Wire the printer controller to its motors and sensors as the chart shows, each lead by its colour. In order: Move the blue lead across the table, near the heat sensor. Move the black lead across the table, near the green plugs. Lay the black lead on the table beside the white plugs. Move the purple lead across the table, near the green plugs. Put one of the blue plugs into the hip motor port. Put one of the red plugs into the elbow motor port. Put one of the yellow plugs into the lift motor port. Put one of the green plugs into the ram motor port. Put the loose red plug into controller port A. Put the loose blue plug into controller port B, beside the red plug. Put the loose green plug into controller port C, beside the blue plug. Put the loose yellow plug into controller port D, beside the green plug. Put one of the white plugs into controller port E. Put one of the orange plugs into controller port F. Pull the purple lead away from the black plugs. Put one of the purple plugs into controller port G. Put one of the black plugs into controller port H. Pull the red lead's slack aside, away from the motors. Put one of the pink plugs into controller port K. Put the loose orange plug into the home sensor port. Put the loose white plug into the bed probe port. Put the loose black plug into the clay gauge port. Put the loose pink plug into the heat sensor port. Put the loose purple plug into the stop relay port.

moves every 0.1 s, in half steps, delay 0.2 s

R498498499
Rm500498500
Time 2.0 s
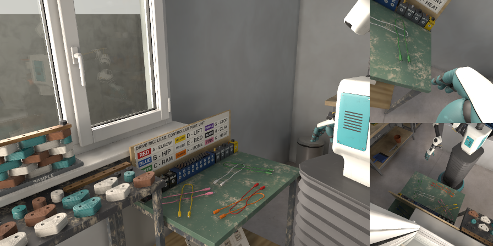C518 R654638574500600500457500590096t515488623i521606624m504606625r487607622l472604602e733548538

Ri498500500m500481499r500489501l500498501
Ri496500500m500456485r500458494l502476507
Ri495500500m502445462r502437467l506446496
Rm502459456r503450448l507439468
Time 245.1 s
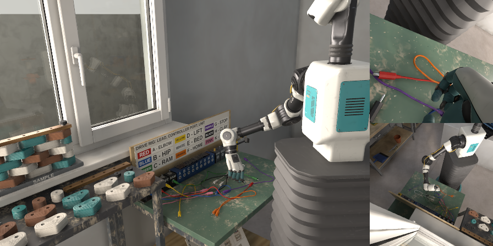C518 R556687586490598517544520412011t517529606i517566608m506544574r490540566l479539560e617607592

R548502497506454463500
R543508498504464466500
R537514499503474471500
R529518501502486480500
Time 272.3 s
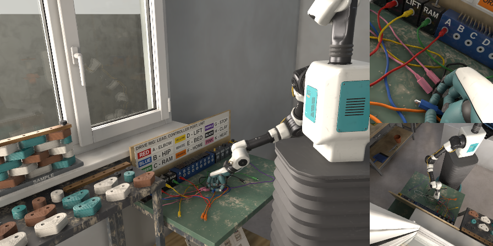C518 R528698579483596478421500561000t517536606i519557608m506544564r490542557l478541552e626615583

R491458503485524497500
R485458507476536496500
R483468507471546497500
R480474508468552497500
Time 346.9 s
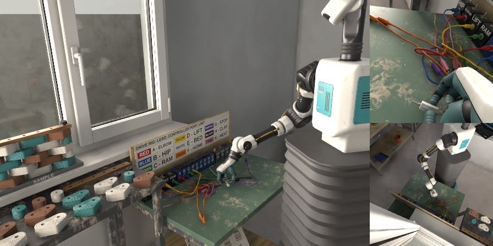C518 R543692584512594468401510492000t518534606i519555608m506544564r491541557l479540552e635611604

R486488520489554471500
R488488519491558472500r500502499l500501500
R489490517492558473500
R490492516492560473500
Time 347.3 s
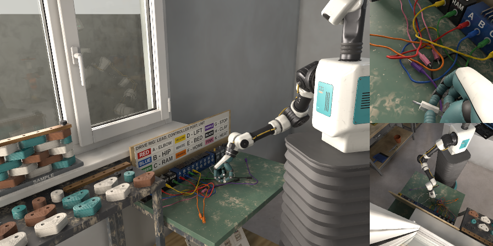C518 R541689588517588455408530525000t518534606i519555608m506545563r490542556l478541551e632611605

R490492516494562475500
R492492517495562479500
R492492517497562480500
R490492516497562483500
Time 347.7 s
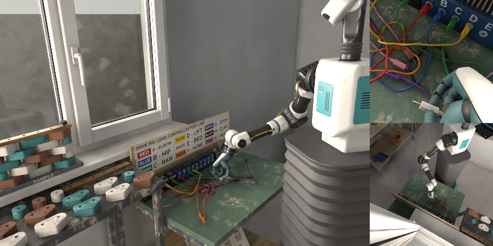C518 R539688591510583445432546558000t518534606i519555608m506545563r490543556l478542551e630613603

R490492516498564484500
R492492517500564489500
R490490516501566490500
R492488514501566493500
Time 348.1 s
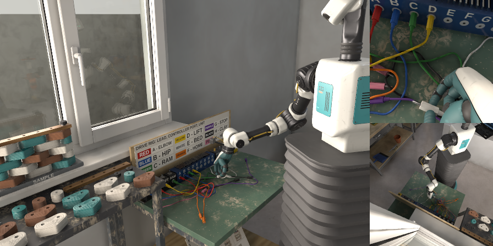C518 R537687595494582443468553579000t518534606i519555608m506545563r490543556l478542551e628615601

R492488514500566494500
R490488516500566497500
R489488514501566499500
R490488513503566500500
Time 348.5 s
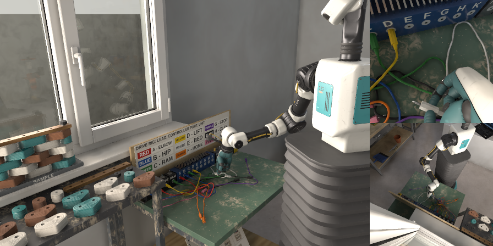C518 R534685598472582451507553584000t518534606i519555608m506545563r490543556l478542551e626617599

R490488513503564503500
R490490513502562504500
R486494514502554504500
R483496517502546504500
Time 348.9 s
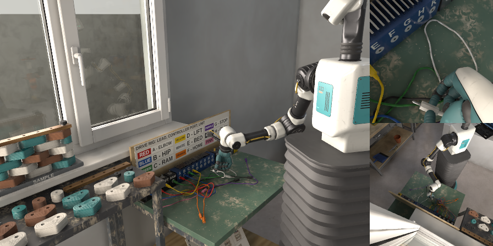C518 R532683602453582468542553574000t518534606i519555608m506545563r490543556l478542551e624621595

R482500516503532503500
R482502516501518501500
R488502510500508500500
R494500506
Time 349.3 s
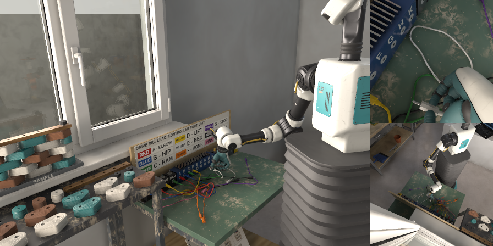C518 R528684606445582482558553562000t518534606i519555608m506545563r490543556l478542551e619623591

hold
hold
hold
R490498507500502500500
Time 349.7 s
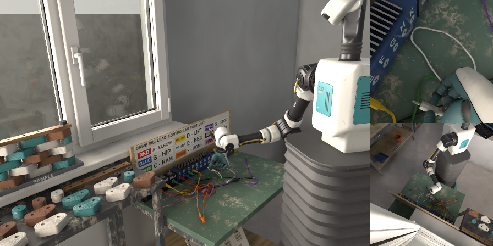C518 R527684607445582482558553561000t518534606i519555608m506545563r490543556l478542551e618623591

R481498517
R471502528499504499500
R464508532497504497500
R464516532
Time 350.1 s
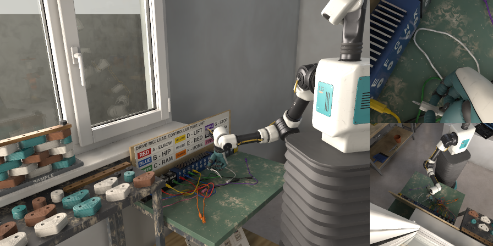C518 R524685610445582482560553560000t518534606i519555608m506545563r490543556l478542551e615623591

R467518529499502499500
R475520523
R479516519
R488510513
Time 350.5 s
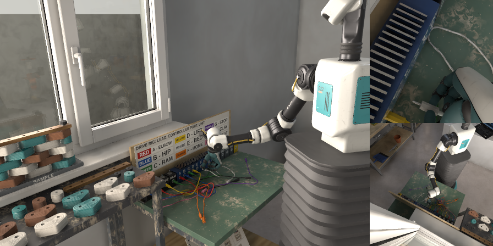C518 R517689616446582482561553558000t518534606i519555608m506545563r490543556l478542551e605623589

R489502512t503523484i506477482
R489498509
R489496509
R493496504
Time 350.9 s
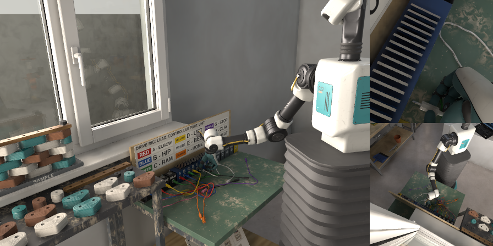C518 R514691619446582482561553559000t518535606i519555608m506545563r490543556l478542551e601622587

R497496503
hold
hold
R493496504500506497500
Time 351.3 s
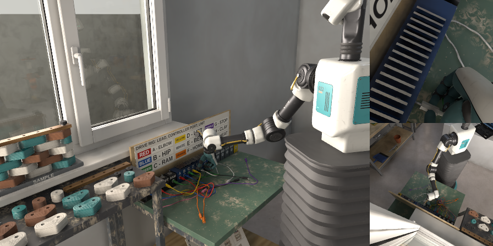C518 R513691620446582482561553559000t518535606i519555608m506545563r490543556l478542551e600622587

R489496509497510494500
R485494510494514494500
R483494512493516493500
R482492513493516493500
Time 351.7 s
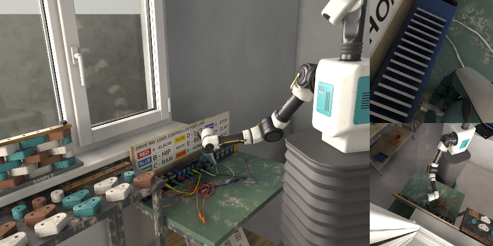C518 R512691621447583483566553554000t517535606i519555608m506545563r490543556l478542551e595621586

R479492513496514493500
R482492513497508497500
R487494507500502500500
R493494504504494504500
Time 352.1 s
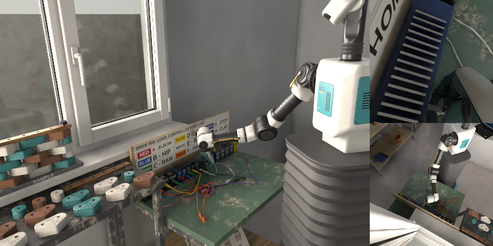C518 R511690622449585485573552545000t514536606i519555608m506545563r490543556l478542551e588618584

R500496500507488507500
R503496497507484507500
R504496496507484507500
R504496496504488504500
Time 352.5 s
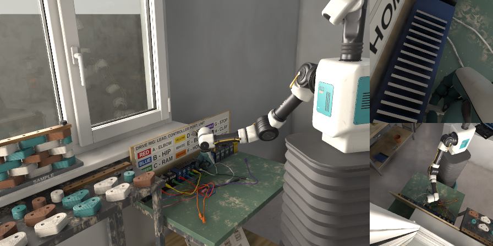C518 R511690622447584484568552552000t516535606i519555608m506545563r490543556l478542551e593620585

hold
hold
hold
hold
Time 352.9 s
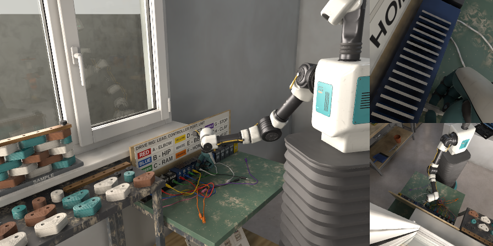C518 R511690622447583483564552556000t517535606i519555608m506545563r490543556l478542551e595621586

R503496497
R504496496
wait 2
R501496499
hold
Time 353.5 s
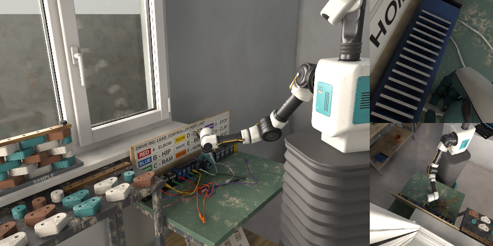C518 R511690622447583483564552556000t518535606i519555608m506545563r490543556l478542551e595621586

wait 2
R503496497t503520487i505479485
Rt501509495i502490495
R504496496t500499500i500500501
R506496494t500497500i500502500
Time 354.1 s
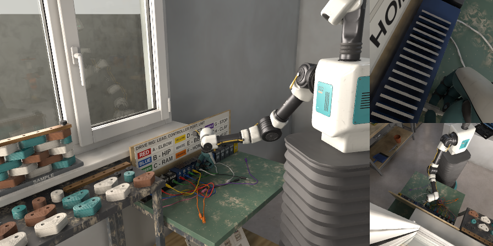C518 R511690622447583483564552556000t517535606i519555609m506545563r490543556l478542551e595621586

Rt500495500i499504499
Rt499492499i498510498m500499504r500499504l501498502
R501496499t499493500i498510498m500498507l500499503
Rt500499500i499506499m500498507r500498507l501498505
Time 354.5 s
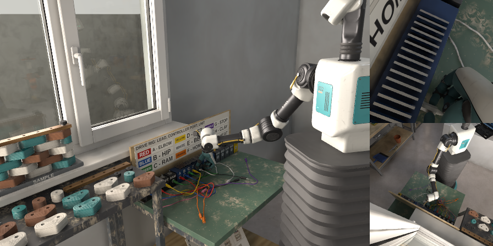C518 R512690621447583483564553556009t517529606i518561608m506544564r490543557l478542552e596621586

Rm500500506l500499504
Rm500501505r500501503
Rr500500502l500500502
R506490500i500499501r500500502
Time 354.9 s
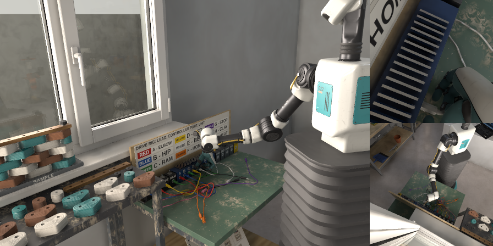C518 R512690621447583483564553556012t517528607i517567607m506543572r490541563l478540557e596621586

R513484501501500501500l500500502
R523478499507492504500r500499501
R532478495514484505500r500499501l501500501
R536484485523470508500
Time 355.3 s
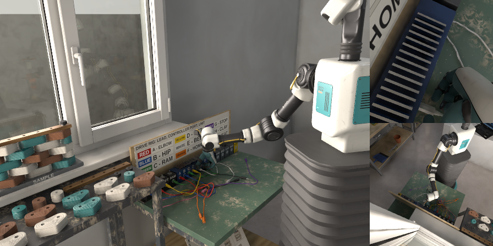C518 R514688622446583484563552558012t517528606i517566608m506544574r490541565l478540559e600621588

R535494472530460512500
R532502461533452515500
R529504455533448515500
R528502450531446511500
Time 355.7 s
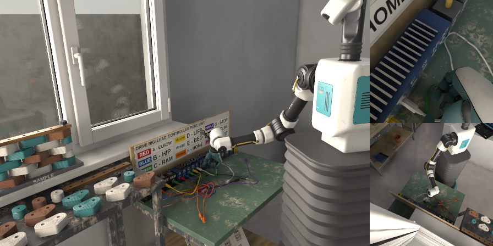C518 R521687617444582485542543580012t517528606i517566608m506544574r490540566l479540559e615624589

R531502444531446511500
R532500437529446511500
R534500430527444512500
R532496426526444511500
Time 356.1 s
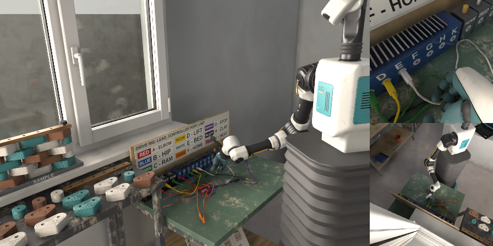C518 R527688607445581482506526596012t517528606i517566608m506544574r490540566l479540559e631626585

R532496423526444511500
R532494420526444511500
R532494420526442511500
R532492420527444509500
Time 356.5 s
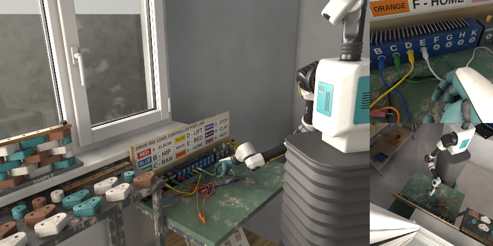C518 R533687592447581476467507594012t517528606i517566608m506544574r490540566l479540559e644626579

R532490420527444509500
R531490421528448508500
R528490424530450506500
R522492433526460505500
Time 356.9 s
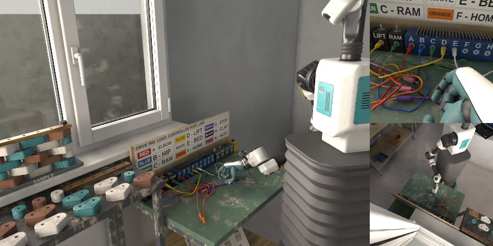C518 R540686576452584473435487575012t517528606i517566608m506544574r490540566l479540559e655625574

R517494444523468505500
R512496462517478502500
R506496476510486501500
R502496486504492501500
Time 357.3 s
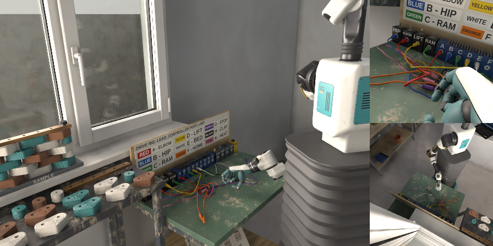C518 R544685565456587477420474555012t517528606i517566608m506544574r490540566l479540559e660624569

hold
hold
hold
hold
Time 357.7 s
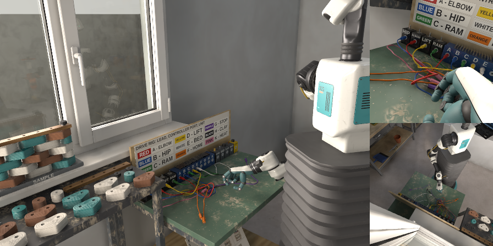C518 R545685563456587477419473551012t517528606i517566608m506544574r490540566l479540559e660624569

hold
R494498500
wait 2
R499498499
R499498499
hold
B501501499
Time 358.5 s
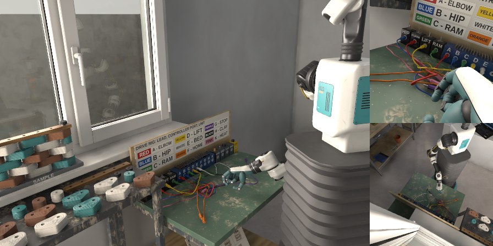C518 R544685564456587477419473551012t517528606i517566608m506544574r490540566l479540559e660624569

B505506492
B512515479
B522526465
B530535452
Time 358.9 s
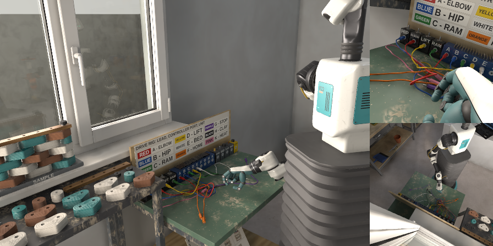C518 R545685564456587477420473553012t517528606i517566608m506544574r490540566l479540559e660624565

B536542443
B541547435
B545550431
B545549431
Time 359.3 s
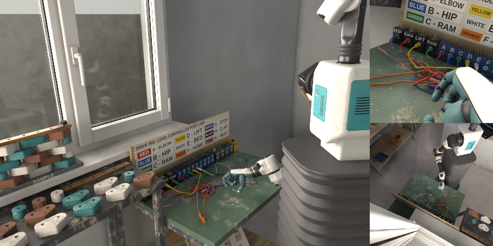C518 R543685558453587485429473565012t517528606i517566608m506544574r490540566l479540559e657625542

B542547434
B538543439
B532536449
B525528461
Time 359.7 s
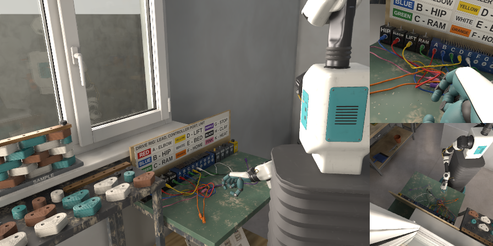C518 R540685553451587494443473577012t517528606i517566608m506544574r490540566l479540559e649624517

B516519474
hold
hold
hold
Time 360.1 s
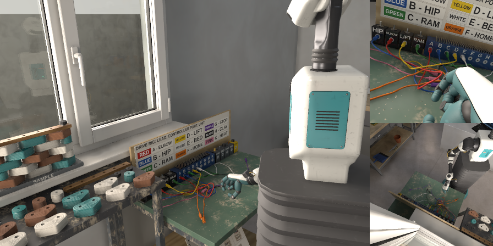C518 R538685551451587498449473582012t517528606i517566608m506544574r490540566l479540559e644624506

hold
hold
hold
hold
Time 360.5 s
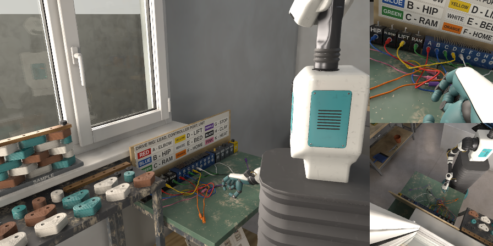C518 R539685552450587498449473582012t517528606i517566608m506544574r490540566l479540559e645624506

hold
hold
R498498499
R492496498502498501500
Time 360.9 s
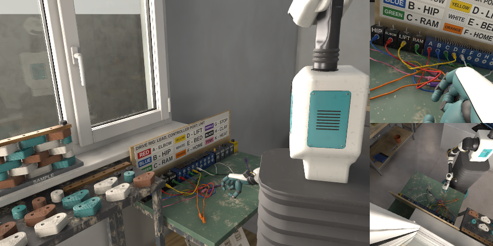C518 R538685551450587498449473582012t517528606i517566608m506544574r490540566l479540559e645624506

R479488493503494505500
R464480488504488508500
R445472482506480513500
R431464472508472515500
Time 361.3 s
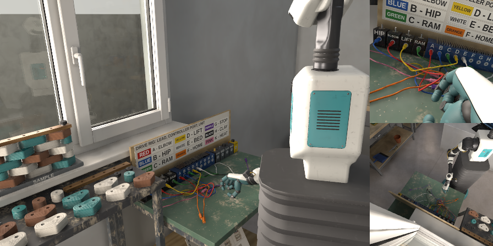C518 R535683550448585497447470579012t517528606i517566608m506544574r490540566l479540559e643625506

R422462462509464518500e469514526
R417462450510458516500e463516530
R416468440509450511500
R423476431508446507500
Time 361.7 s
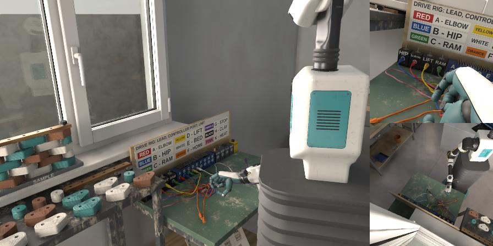C518 R521677543440580490434459563012t517528606i517566608m506544574r490540566l479540559e637628510

R433488428506444500500
R447502428507446492500
R461516437508446482500
R477530448509450473500
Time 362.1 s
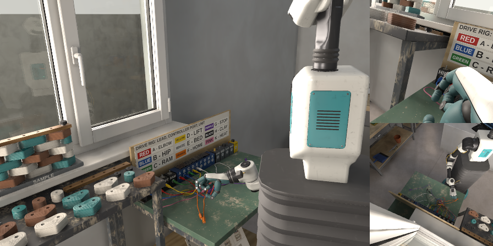C518 R507675529446580474417455533012t517528606i517566608m506544574r490540566l479540559e627631515

R489538463508456469500
R498544479509464465500
R506542494510472463500
R511538504510478463500
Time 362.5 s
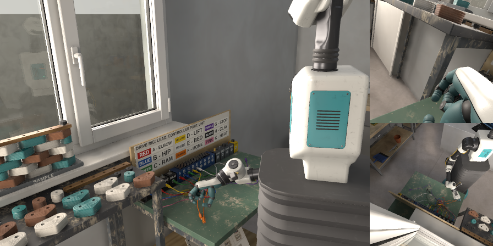C518 R505682520472590466404472504012t517528606i517566608m506544574r490540566l479540559e617633521

R514532509510484468500
R513524513509490473500
R509516511507494479500
R506508508504498487500
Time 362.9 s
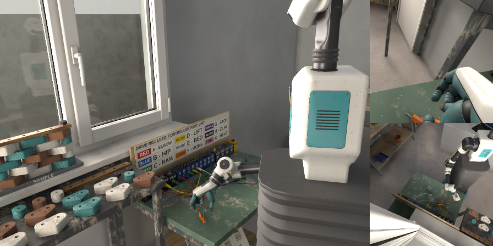C518 R509690522497596471401494491012t517528606i517566608m506544574r490540566l479540559e610633526

hold
hold
R501498498
R501498498
